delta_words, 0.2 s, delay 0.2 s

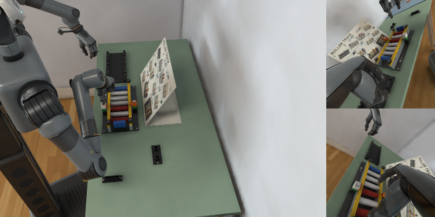R -263 947 989, 3 100 -1, 17 0 99, 47, tips 17 3 124, 27 89 125, 6 44 75, -13 40 66. L -414 978 1356, 1 100 0, -87 1 50, 24, tips 17 -27 123, 25 -67 125, 6 -67 125, -13 -40 67. Base. Camera 1932, 1 72 69, 100 -1 0

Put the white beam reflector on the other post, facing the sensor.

done
